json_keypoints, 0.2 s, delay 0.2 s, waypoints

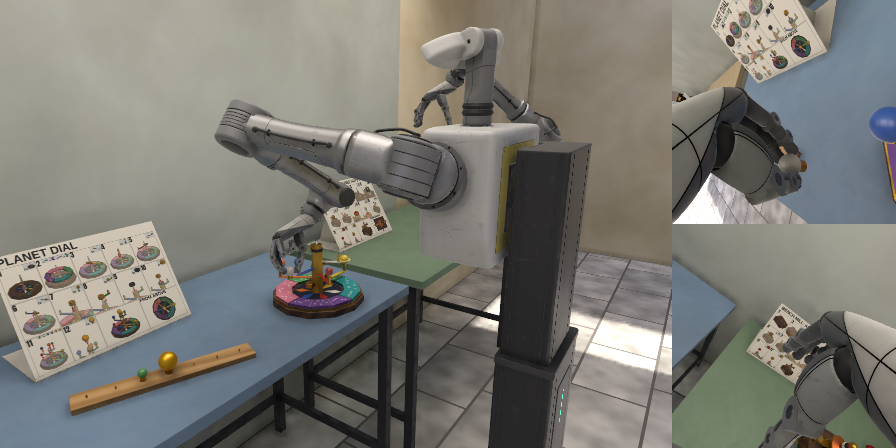R 409 -526 521, 0 0 -100, 100 0 0, 104, tips 9 -10 133, 25 112 135, 7 113 135, -11 113 131. L 501 127 167, -26 27 -93, -69 -73 -2, 18, tips 16 -32 135, 27 -66 136, 7 -66 135, -11 -46 60. Base. Camera -329 1010 611, 58 -77 -26, -80 -60 -1
{"right": {"points": [408.9, -526.2, 641.1, 346.8, -526.0, 521.3, 470.5, -526.1, 521.0], "thumb": [8.8, -9.9, 133.1], "index": [24.9, 112.3, 134.9], "middle": [6.5, 112.7, 135.3], "ring": [-11.4, 113.1, 131.3]}, "left": {"points": [532.6, 94.4, 277.9, 488.4, 113.3, 166.3, 514.3, 140.7, 167.1], "thumb": [15.5, -32.4, 134.5], "index": [26.6, -66.1, 135.9], "middle": [7.1, -66.4, 135.3], "ring": [-10.8, -46.3, 60.2]}, "base": [0.0, 0.0, 0.000]}

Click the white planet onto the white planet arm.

{"right": {"points": [408.3, -525.4, 641.5, 346.3, -525.3, 521.6, 470.0, -525.3, 521.4]}, "left": {"points": [520.3, -22.9, 305.2, 486.0, 7.5, 193.7, 504.9, 21.4, 194.2], "thumb": [16.7, -43.2, 131.8], "index": [25.4, -60.9, 134.8], "middle": [7.0, -63.4, 134.2], "ring": [-10.7, -45.4, 60.5]}, "base": [-0.1, -0.2, 0.000]}
